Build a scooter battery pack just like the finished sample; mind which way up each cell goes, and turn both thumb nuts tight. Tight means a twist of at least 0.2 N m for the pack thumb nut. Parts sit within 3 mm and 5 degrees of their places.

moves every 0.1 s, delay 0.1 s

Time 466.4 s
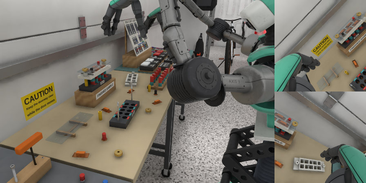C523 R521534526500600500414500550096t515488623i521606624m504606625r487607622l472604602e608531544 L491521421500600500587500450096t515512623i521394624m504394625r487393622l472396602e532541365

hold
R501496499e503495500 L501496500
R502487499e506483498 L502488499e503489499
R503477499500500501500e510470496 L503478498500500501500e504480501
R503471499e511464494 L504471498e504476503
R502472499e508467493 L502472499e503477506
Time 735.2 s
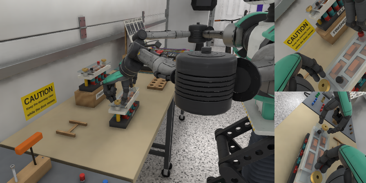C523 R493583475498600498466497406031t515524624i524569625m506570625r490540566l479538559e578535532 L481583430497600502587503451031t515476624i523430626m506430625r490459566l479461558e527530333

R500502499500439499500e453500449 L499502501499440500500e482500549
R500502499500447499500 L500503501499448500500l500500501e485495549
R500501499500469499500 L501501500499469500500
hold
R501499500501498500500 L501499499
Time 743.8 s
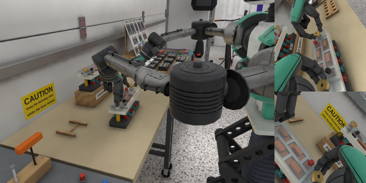C523 R493584474497600500400497500018t514531624i523564625m506564625r490542556l478542551e581531534 L481585430500600503488503401018t516470624i524437625m505438625r490459557l478459552e525537339

R499500500501561500500 L499500500500559500500
R499499500501554500500 L500499501500553499500
R499500500502533500500 L501499501500533499500
R499499500502513499500
R500499500501503499500 L501499500t499486496i498507498m501507497r500499500
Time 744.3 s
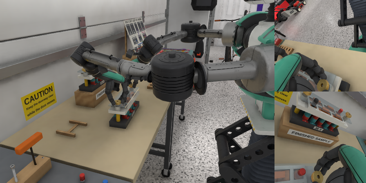C523 R493584474497600502436497577018t514530624i523563625m506563624r490543555l478542551e565533520 L481585430503600502417504445018t515470624i524437625m505437625r490458556l478458551e520538366

Lt498490497i498505499m501505498
Rt503513496 Lt499491498i499504499
R500498500t501506498i500498499m500497499 L500498500t500496499i500502499m500502499
R500496500t500499500i500501500m500501500 L500496500t500499500i501500500m499500500r500501500
R500495500500484500500t500499500e510493512 L499495500500484500500t500501500i500499500m499499500e500498479
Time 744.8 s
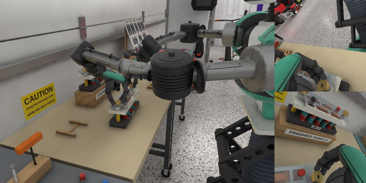C523 R493584474498600503438496578019t514530624i524564625m506564625r490543555l478542551e564533519 L481584430503600502416503446019t515471624i524437625m506437625r490457556l478458551e520538366

R500496500500461500500t500499500i500502500m500502500e525492528 L500496500500462500500t500501500i500499500m499499500e504500452
R501498501500445500500t500499500i500503500m500502500e537496537 L501498498500446500500t500502500i500498500m500498500e509502435
R502499501500440500500t500498500i500503500m500503500 L502499498500442500500t500504500i500497500m500496500
R502500502500442500500t499498500 L501500499501444500500
R501500502499445500500t500497500m500502500r500499502l500499501e528498520 L500500501501447500500e516490457
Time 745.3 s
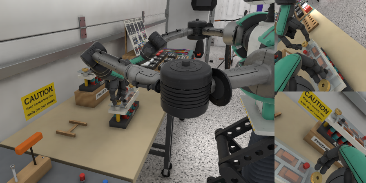C523 R493583474497600501401497516026t515527624i523567625m506567625r490543555l478542551e576531531 L481583430501600502472502404026t515474624i524433625m505433625r490458556l478458551e523537346

R500500501499449500500i500501500r500496504l501498504 L500499501501451500500m500498500r500501502l500501501
R499499501499452500500i500502500m500501500r500499505l500498503 L501499500501454501500i499499500m501498500r500501506l501502505
R499500501499455500500m500501500r500499503l501498505 L501500500501456501500r500501505l500502504
R499500501499455500500r500500506l500500503 L501500500501456501500l501502506
R500500500499453500500l500501503 L501500500500454500500i500499500r500500502
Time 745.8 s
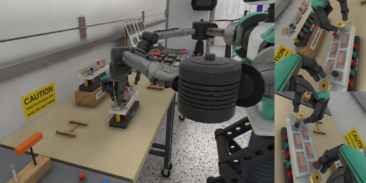C523 R493583474498600499422498438030t515524624i523569625m506569625r490541561l478540556e583532536 L481583430498600503550503414030t515476624i524431625m506430625r490459561l478460555e528532331

R500500500499451500500r500500505l500500502 L500500500500452500500r500500502l501501504
R500500500499446500500r500500502 L500500501500448500500r500500502
R499501500499442499500 L500500501500444501500r500500502l500500501
R499502499500440499500l501500501e454501451 L500502501499442501500r500500502
R500504499500445499500l501500501 L499504500499446500500r500500502
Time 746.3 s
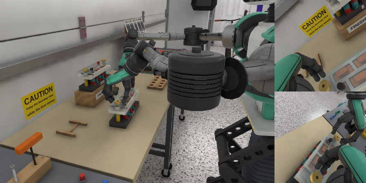C523 R493583475500600497501497400031t515524624i523570625m506570625r490540566l478540558e571538526 L481583430497600502599504484031t515476624i524430625m506430625r490459564l479461559e525531338

R501502499500464500500 L500503500499465500500
Rl500499501
hold
hold
Ri500502500
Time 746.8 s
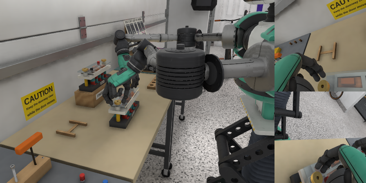C523 R493584474501600496542496409031t515524624i523570625m506570625r490540566l479539560e559538512 L481584430496600500597504524031t515476624i524430625m506430625r490459566l478461559e521532351

R499501500501501500500t500505500i500496500m500495500 L500500500499501500500t500494500i500506500m500506500
R499501500501503500500t500510500i500490500m500490500 L500501499499502500500t500492500i500508500m500508500
Rm500493500 L501500499500502500500t501495499i500502499m500502499
Rt500498500i500497500m500495500 Lt501491497i499502498m500502498r500500498l501499498
Rt501504499i500501500m500498499 Lt501485495i499504498m500504497r500500497
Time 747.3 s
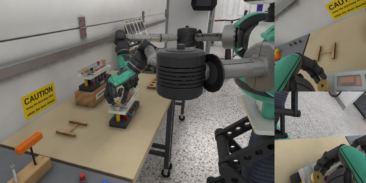C523 R493584474501600497539497408021t514528625i524563625m507564626r490540566l478539560e560538512 L481584430496600499598504522022t515472624i524435625m506435625r490459566l478461559e521532351

R501500501500504500500t502511497i499498499m499496498r500500498l501501498 L499500500500504500500l501499497
R500500501500523500500t503519495i499494498m499494497r500500497e517501525 L499500500500522500500t501486496i499506499r500500497
R500500501500544500500i499493498m499492497l501500497 L499499499500542500500t502485496m499505499r500500497l500500498e511496463
R501500500499557500500t503517495i499492498m500491497r500500497l501500497 L499499499500555500500l500500498
R501500499499559501500r500500497 L499499499500557500500t501485496i500505499m500504499r500500497l500500498
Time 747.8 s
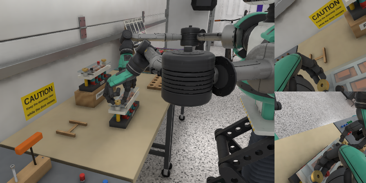C523 R493584475500600498501498400018t514530624i524564625m506563625r490540563l479539557e566538521 L481585430497600500599503485019t516470624i523436624m506437624r490459561l479460556e523531344

R501500499499555501500r500500497l500500498e538490533 L499499499501554500500l500499498
R501500499499551501500r500500497l500500498 L499500500501550500500t499486496r500499497l500499498
R501500499499548501500 L499500500501547500500t499487496i499507498l500499498
R501500499499547501500r500501497l500501498 L499499500501545500500
R500500499500546500500 L499499500501545499500t499487496r500499498l500499498e497507507
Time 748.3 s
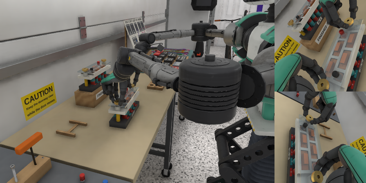C523 R493584475497600499418497443018t514530624i524563625m506563625r490540559l479540554e584532536 L481585430498600502545502411018t516469624i524436625m506436624r490459557l478459552e529533331

R500500499500548500500e494496496 L499500501501547499500
R500500499500550500500m500491496r499501498l500501498 L499500501501549499500
R500500499500554501500 L500500501501552500500
R499500499501557500500 L500500501501555500500e484507547
R499500499501559500500r500502499 L500500501500557499500
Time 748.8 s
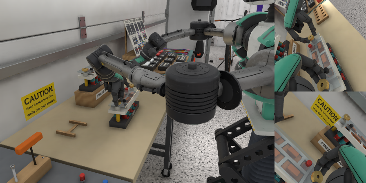C523 R493584475497600500402497518018t514530624i524563625m506563625r490542556l478541551e580532534 L481585430500600503472503404018t516469624i524436625m506436624r490458556l478458551e524537340

R499500499501560500500e459500461 L500499501500558499500
R500500500501546500500 L501499501500544499500
R500499500502524500500 L501499501500523499500
L501499500
hold
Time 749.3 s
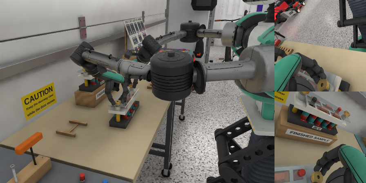C523 R493584474497600503437496578018t514529624i524562625m506562625r490543556l478541551e565532520 L481585430503600502417504444018t516469624i524436625m506436624r490458556l478458551e519537365

hold
R500497500t502510497i499496499m500495498 L501497500t499491498i499504499m500504499r500499500
R500495500500497500500t501503500i500499500m500499500 L501495500500497500500t500497500i500501500m500501500r500499500
R500495500500478500500t500499500i500501500m500501500 L501495500500479501500t500501500i500499500m500499500r500501500e502498471
R501496500500456500500t500499500i500501500m500501500 L501496500500458501500i500499500m500499500r500501500e506500447
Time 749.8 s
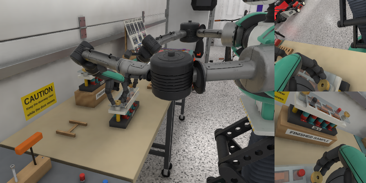C523 R493584475498600503430496571021t514527625i524563625m506563626r490543556l478541551e566531522 L480584430503600502423503436021t515471624i524435625m506435625r490457556l478458551e520537362

R502498500500443500500t500499500i500502500m500502500 L502497499500445500500t500501500i500498500m500498500e512500436
R502500500500441500500i500503500m500503500 L502499499500443500500t500502500i500498500m500497500
R501500500499443500500t500496500i500505500m500506500r500499502l500499501 L500500500501445500500
R501500501499446499500t500497500r500498504l500499503e525497517 L500500500501448500500t501503500r500500501l500500501e516488460
R500500501499449500500t501498500i500503500r500497505 L500500500501451500500t500502500i500499500m500499500r500501502l500502504
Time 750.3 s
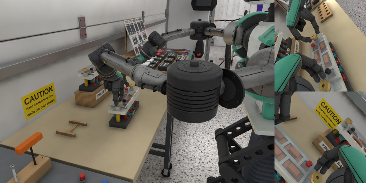C523 R493583474497600501400497492028t514525625i524567625m506568625r490542557l478541551e580531534 L481583430500600502496502400026t515473624i524432625m506432625r490458556l478458551e525536339

R500499501499452500500r500499506l501499505 L501499500501454501500t500502500i500499500m500499500r500501506l501503504
R500500500499453500500i500501500 L501500500501456501500i500498500r500501504l500501504
R499499500498453500500r500500504l500500503 L501499501501456501500t500501500m500499500r499499505l500500502e501503498
R499501500498452500500l500500502 L500500501500455500500t500501500r499500505l500500502e497512505
R500501500499449499500r500500502l500500502 L500500501500451500500
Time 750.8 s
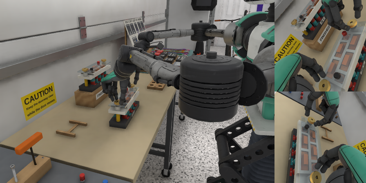C523 R493583475498600498438497422031t515524625i524570625m506570626r490541564l478540557e582533535 L481583430498600502567503426030t515475624i524430625m506431625r490459562l478460556e529531331

R500500500500445499500r500500502 L499499501500447501500r500501503l501500502
R500501499500442499500 L499501501499444501500
R500503499499440499500 L500504501499443500500l500500502e483500547
R500503498499454499500l501499501 L500503500499456500500l500500502e487496541
R501501498500476500500 L500501500499477501500
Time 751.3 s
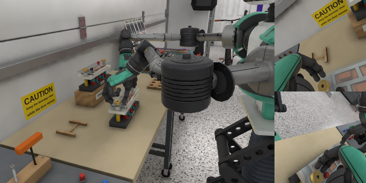C523 R493584475501600496528496404031t515524625i524570625m506570626r490540566l478540559e564538519 L481584430497600501600503508030t515476624i524430625m506431625r490460566l478461558e523535344

hold
R501499500 L502499500499499500500
hold
L500500500
R500500500
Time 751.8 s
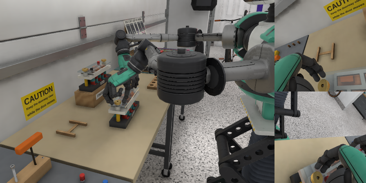C523 R493584474501600497539497408031t515524625i524570625m506570626r490540566l479539560e560538513 L481584430496600499598504519031t515476624i524430625m506431625r490460566l478460559e521533350

Rt500502500m500499500
R501500500500501500500t500506500i500494500m500493500 Lt500495500i500505500m500505500
R500500500500502500500i500490500m500489500 L500500499500502500500t500490500i500511500m500510500
R500500500500503500500t500506500i500495500m500494500 Lt500497500i500501500m500501500
R500500500t500500499i500495500 Lt501492498i499501499m500501499r500499498l501500498
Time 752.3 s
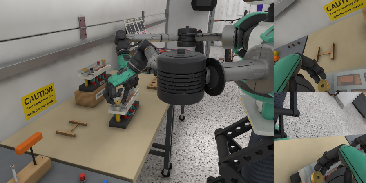C523 R493584474501600497537497407021t515527625i524563626m507563626r490540566l479539560e560538513 L481584430496600499598504517021t515472625i524436626m506437625r490460566l478460559e521534350

Rt501507498i499498499m500497498r500500499 Lt501486495i499502498m500502498r500500497
Rt501513496i499495498m499494497r500500497l500500498 L499500500500501500500t501487496l501500497
R500500500500514500500t502520494i499493497m499491496 L499500500500514500500t501487496i499504499m500504499r500500497
R499500500500535500500r500500497l501500497e526501534 L499500499500534500500t501487496i499504499r500500497l501500498
R500500500500552500500t502518495r500500497l501501497 L499500499500549500500t501485496i499506499m500505499r500500497l500500498
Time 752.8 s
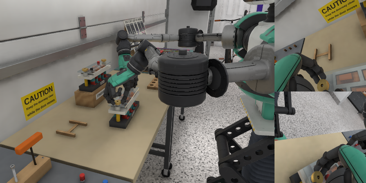C523 R493584474501600497525497403019t515529624i524562625m506563625r490540564l479539558e562538515 L481585430497600500600503505019t516470624i523436624m506437624r490460562l479460556e522534348

R501499500500558500500r500500497 L499500499500555500500r500500497l500500498e516497460
R501499500499556500500i498492498r500500497l500500498 L499499499501554500500l500500498
R500499500499552501500r500500497l500500498 L499499499501551500500r500499497l500499498
R500500500499549501500e524484518 L499500500501547500500m499505498l500499498
R500500499500547501500t503516495r500501497l500501498 L499500500501545500500
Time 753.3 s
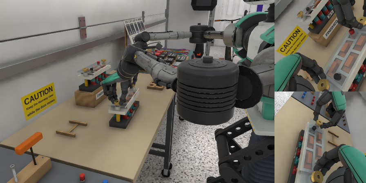C523 R493585475498600498437498422018t514530624i524563625m506563625r490540560l479539554e580536534 L481585430498600501567502426018t516469624i523435625m506436625r490460558l479460553e528533332

R500500500500546500500 L499500500501544500500r500499498l500499498
R500500500500547500500e499496499 L499500500501545499500
R500500500500549500500r499501498l500501499 L499500500501546499500
R500500500500552501500 L499500501501549499500t499487496i499507498r499498499
R500500499500555501500 L499500501501552500500
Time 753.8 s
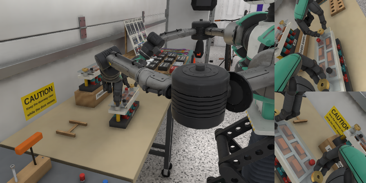C523 R493584474497600500400497492018t514530624i524563625m506563625r490541557l478541552e582531536 L481585429500600503497503400018t516469624i523435625m505436624r490458556l478458551e527537335

R499500500501558500500r500502499l500501499e463499471 L500500501500555500500e483503553
R499500500501559499500 L500500501500556500500
R500500500501551499500 L500500501500549499500
R500500500501530500500 L501500501500529499500
hold
